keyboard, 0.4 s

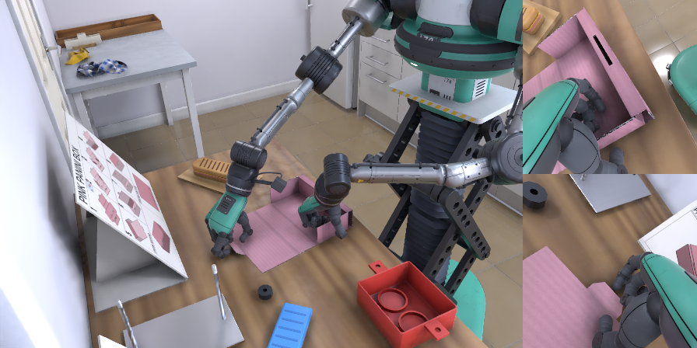R -116 693 753, 6 100 6, -68 9 -73, 21, tips 17 22 106, 17 72 107, 6 43 74, -10 40 66, -21 39 59. L 105 685 783, 19 97 -12, 50 -20 -84, 32, tips 16 -15 108, 16 -80 109, 6 -43 74, -10 -40 66, -21 -39 59. Base. Camera 690, -4 55 84, 100 8 0

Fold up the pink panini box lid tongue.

R> d7 f1 w4 i1 l1 L> z9
